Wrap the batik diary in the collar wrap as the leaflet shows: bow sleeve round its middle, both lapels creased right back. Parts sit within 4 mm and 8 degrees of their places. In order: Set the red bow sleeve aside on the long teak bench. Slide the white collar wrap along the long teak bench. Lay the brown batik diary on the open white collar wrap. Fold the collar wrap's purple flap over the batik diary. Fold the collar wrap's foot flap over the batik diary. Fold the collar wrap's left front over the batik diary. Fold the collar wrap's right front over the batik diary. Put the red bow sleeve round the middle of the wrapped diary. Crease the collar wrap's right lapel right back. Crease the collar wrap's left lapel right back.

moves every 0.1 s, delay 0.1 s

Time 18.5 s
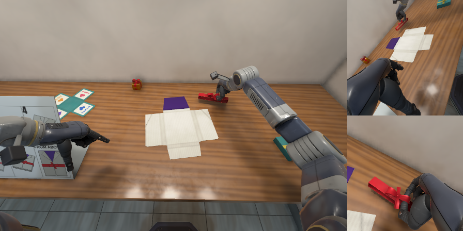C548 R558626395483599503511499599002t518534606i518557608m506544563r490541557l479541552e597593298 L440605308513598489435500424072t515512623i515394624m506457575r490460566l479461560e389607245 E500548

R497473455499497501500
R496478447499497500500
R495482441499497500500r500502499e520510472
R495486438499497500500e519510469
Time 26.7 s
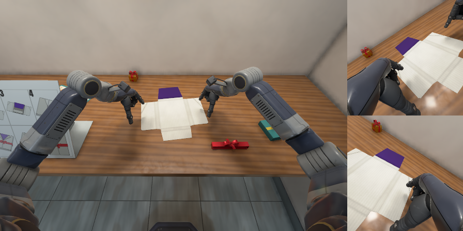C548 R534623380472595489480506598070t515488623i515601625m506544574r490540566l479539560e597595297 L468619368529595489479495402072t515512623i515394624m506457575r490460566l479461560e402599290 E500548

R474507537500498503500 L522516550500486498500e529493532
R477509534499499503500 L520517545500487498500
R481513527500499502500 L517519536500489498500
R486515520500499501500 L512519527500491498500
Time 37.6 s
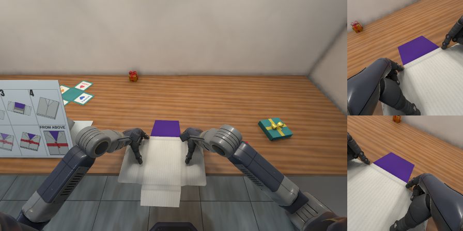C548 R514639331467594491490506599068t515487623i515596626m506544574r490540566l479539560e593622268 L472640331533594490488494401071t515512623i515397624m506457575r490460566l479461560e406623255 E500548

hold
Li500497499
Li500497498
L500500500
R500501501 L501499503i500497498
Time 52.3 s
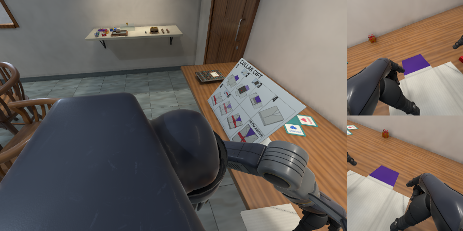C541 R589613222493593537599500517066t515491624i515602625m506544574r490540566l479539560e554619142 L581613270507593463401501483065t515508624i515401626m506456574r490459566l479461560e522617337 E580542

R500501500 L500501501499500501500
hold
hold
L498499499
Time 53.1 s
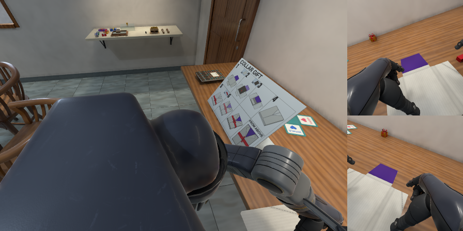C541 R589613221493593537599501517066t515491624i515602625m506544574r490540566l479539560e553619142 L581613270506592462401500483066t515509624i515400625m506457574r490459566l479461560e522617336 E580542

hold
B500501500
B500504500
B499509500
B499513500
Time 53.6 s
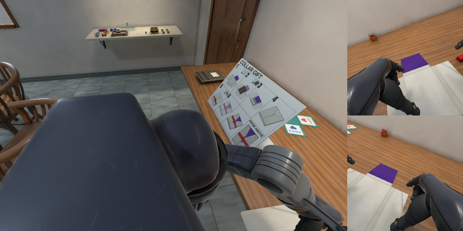C541 R589613222493593537599501517066t515491624i515602625m506544574r490540566l479539560e553619142 L581613270506592462401500483066t515509624i515400625m506457574r490459566l479461560e521617337 E580542

B498518501
B498523501
B497527501
B497531500
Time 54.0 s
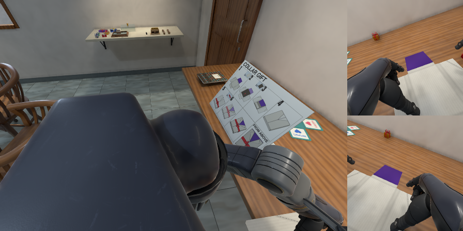C541 R589613221493593537599501517066t515491624i515602625m506544574r490540566l479539560e553619142 L581613270506592462401500483066t515509624i515400625m506457574r490459566l479461560e521617337 E580542

B497535501
B497539501
B496543501
B496546501
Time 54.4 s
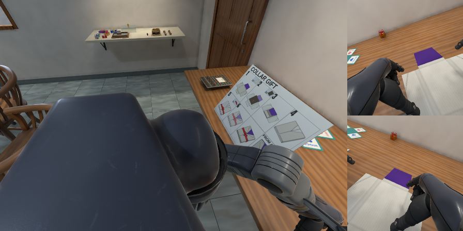C541 R589613221493593537599501517066t515491624i515602625m506544574r490540566l479539560e553619142 L581613270506592462401500483066t515509624i515400625m506457574r490459566l479461560e521617337 E580542

B496550501
B495554501
B494557501
B494559502
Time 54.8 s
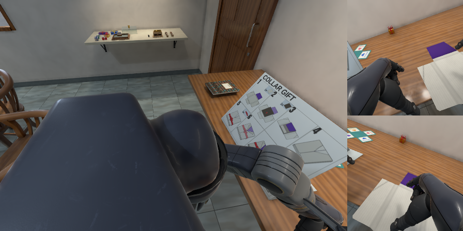C541 R589613221493593537599501517066t515491624i515602625m506544574r490540566l479539560e552619145 L581613270506592462401500483066t515509624i515400625m506457574r490459566l479461560e520617340 E580542

B495562502
B495564501
R500500500 B494566501
B493569502
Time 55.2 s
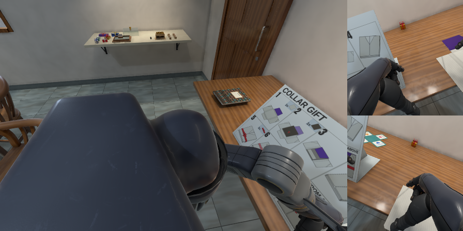C541 R589613221493593537599501517066t515491624i515602625m506544574r490540566l479539560e552619145 L581613270506592462401500483066t515509624i515400625m506457574r490459566l479461560e520617340 E580542

B493571502
B494572502
B494572502
B493573501
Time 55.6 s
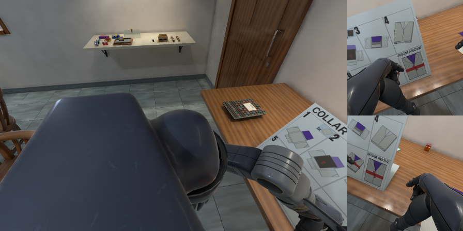C541 R589613221493593537599501517066t515491624i515602625m506544574r490540566l479539560e553619141 L581613270506592462401500483066t515509624i515400625m506457574r490459566l479461560e522617336 E580542

B493574501
B493575502
B493574502
B493574502
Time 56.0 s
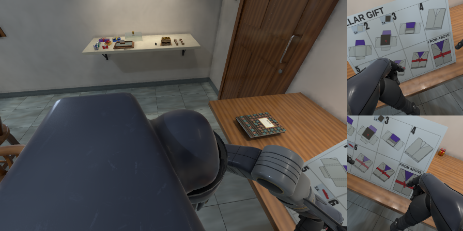C541 R589613221493593537599501517066t515491624i515602625m506544574r490540566l479539560e553619141 L581613270506592462401500483066t515509624i515400625m506457574r490459566l479461560e522617336 E580542

B494574502
B494573502
B493571501
B493570501
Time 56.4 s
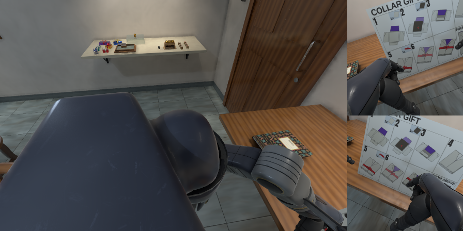C541 R589613221493593537599501517066t515491624i515602625m506544574r490540566l479539560e552619145 L581613270506592462401500483066t515509624i515400625m506457574r490459566l479461560e520617340 E580542

B494568502
B494566502
B494564501
B495562501
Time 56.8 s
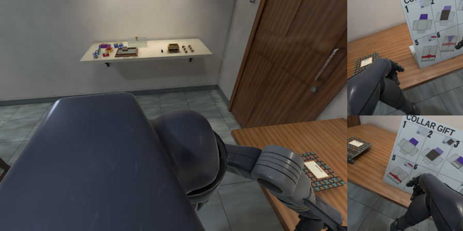C541 R589613221493593537599501517066t515491624i515602625m506544574r490540566l479539560e553619141 L581613270506592462401500483066t515509624i515400625m506457574r490459566l479461560e521617336 E580542

B495559502
B495556502
B495553501
B495550501
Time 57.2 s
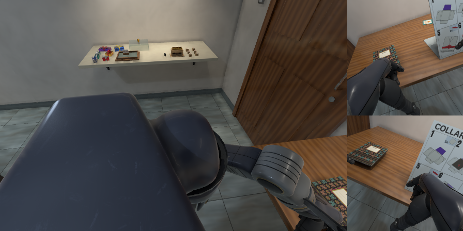C541 R589613221493593537599501517066t515491624i515602625m506544574r490540566l479539560e552619144 L581613270506592462401500483066t515509624i515400625m506457574r490459566l479461560e521617339 E580542

B496546501
B496542501
B497539501
B497535501
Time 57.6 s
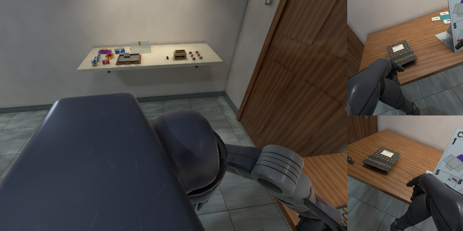C541 R589613221493593537599501517066t515491624i515602625m506544574r490540566l479539560e552619143 L581613270506592462401500483066t515509624i515400625m506457574r490459566l479461560e521617338 E580542

B497530500
B497526500
B498522501
B499517501
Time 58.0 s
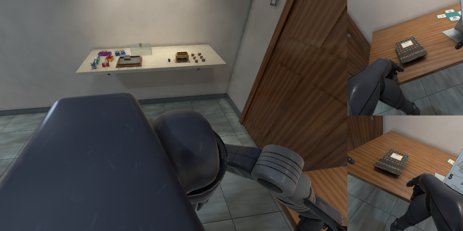C541 R589613221493593537599501517066t515491624i515602625m506544574r490540566l479539560e553619142 L581613270506592462401500483066t515509624i515400625m506457574r490459566l479461560e521617337 E580542

B499513500
B499508500
B500504500
hold
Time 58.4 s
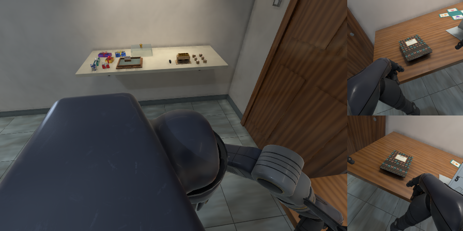C541 R589613221493593537599501517066t515491624i515602625m506544574r490540566l479539560e553619141 L581613270506592462401500483066t515509624i515400625m506457574r490459566l479461560e522617336 E580542

hold
hold
hold
E499500
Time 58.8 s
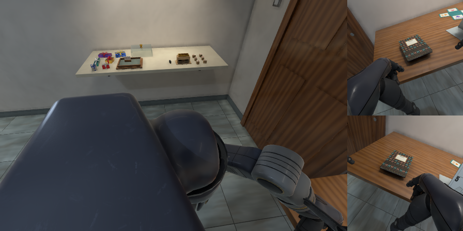C541 R589613221493593537599501517066t515491624i515602625m506544574r490540566l479539560e553619141 L581613270506592462401500483066t515509624i515400625m506457574r490459566l479461560e522617336 E580542

E489501
E466504
E436507
E404510
E377512
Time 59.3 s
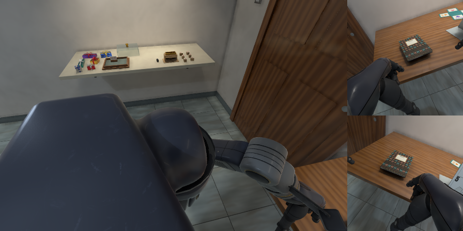C542 R590613236487593535594501533066t515491624i515602625m506544574r490540566l479539560e567619152 L573613283513592464406500467066t515509624i515400625m506457574r490459566l479461560e504617338 E570543

E357514
E347515
E346515
E356515
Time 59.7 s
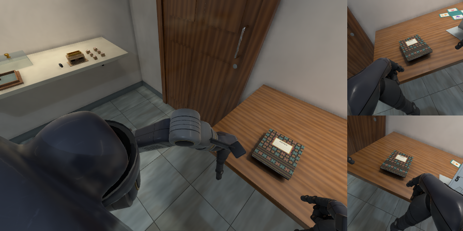C546 R571612287469593521558501582066t515491624i515602625m506544574r490540566l479539560e602618205 L531612315531592478442500418066t515509624i515400625m506457574r490459566l479461560e442616321 E535546

E374513
E401510
E434506
hold
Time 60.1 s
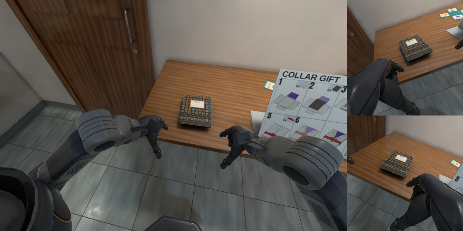C549 R532611316462593502505501600066t515491624i515602625m506544574r490540566l479539560e602617263 L483611319538592498495500400066t515509624i515400625m506457574r490459566l479461560e405615276 E503550

hold
hold
hold
hold
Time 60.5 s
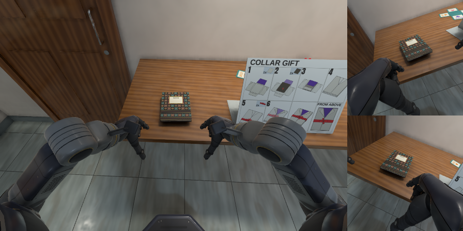C549 R528611317462593500500501600066t515491624i515602625m506544574r490540566l479539560e600617268 L478611318538592500500500400066t515509624i515400625m506457574r490459566l479461560e403615271 E500550

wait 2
R500502518 L501502518
R500504538 L501504538
R500505553e500489521 L502506553e502490522
R500507561e499486525 L502507560e503487526
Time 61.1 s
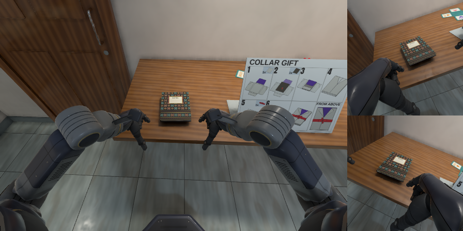C549 R528612332463593499500501600066t515491624i515602625m506544574r490540566l479539560e600614274 L479612332538592499499499400066t515509624i515400625m506457574r490459566l479461560e403612277 E500550

R500508565501500500500e496485527 L502508564e506486528
R500508566e493485529 L502509566e509486529
R500509565e491485529 L503510565501499500500e512485529
R500510562e488486527 L502511561e514486528
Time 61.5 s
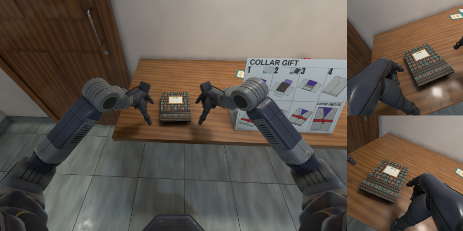C549 R528617360463593499500501600066t515491624i515602625m506544574r490540566l479539560e597607287 L480617360538593498499498400066t515509624i515400625m506457574r490459566l479461560e407606289 E500550

R500512553e488489522 L502512553e514489522
R501514541e489492516 L502513541502500500500
R501509523502500500500 L501508522
L500502506
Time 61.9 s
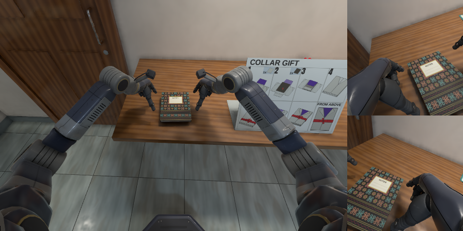C550 R528622378463593499499501600066t515491624i515602625m506544574r490540566l479539560e593603293 L481622378538593499499499400066t515509624i515400625m506457574r490459566l479461560e412602296 E500550

L500499499501499500500
hold
L500500499
hold
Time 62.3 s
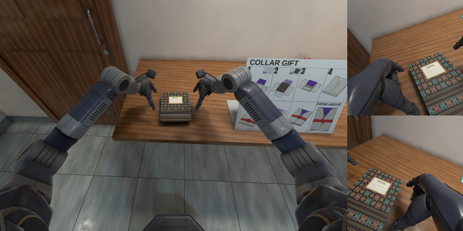C550 R529622378463593500500500600066t515491624i515602625m506544574r490540566l479539560e593603294 L481622378538593500500500400066t515509624i515400625m506457574r490459566l479461560e412602297 E500550

hold
R499499499
hold
hold
hold
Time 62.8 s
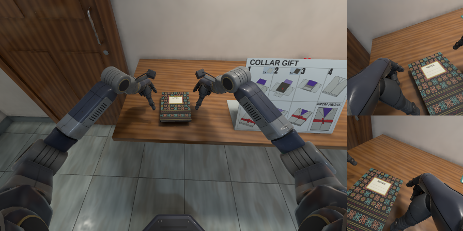C550 R528622378463593500500500600066t515491624i515602625m506544574r490540566l479539560e593603294 L481622378538593500500500400066t515509624i515400625m506457574r490459566l479461560e412602296 E500550

R499511500 L501512500
R497523500 L502523500
R496526500 L504525499
R496521500 L504521499
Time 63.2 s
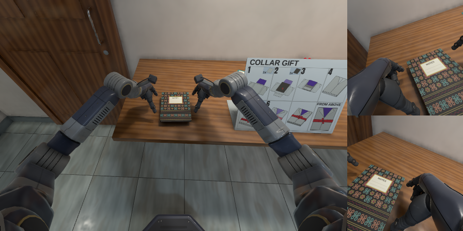C550 R527631379463593500500500600066t515491624i515602625m506544574r490540566l479539560e591607292 L482631378538593500500500400066t515509624i515400625m506457574r490459566l479461560e413606294 E500550

R495514499 L505515499
R494509498 L506508499
R493504498 L507504499
R492501499 L508501499
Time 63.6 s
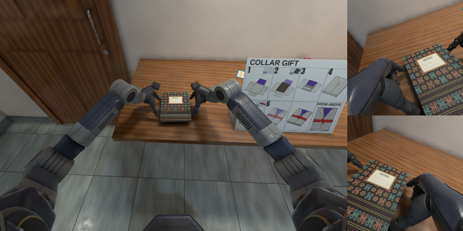C550 R524635379463593500500500600066t515491624i515602625m506544574r490540566l479539560e589609291 L485635379538593500500500400066t515509624i515400625m506457574r490459566l479461560e415608294 E500550

R491499499 L509499499
R491499499 L509499499
R492499499 L507499499
Rt505501501i503501500 Lt505499501i503497500
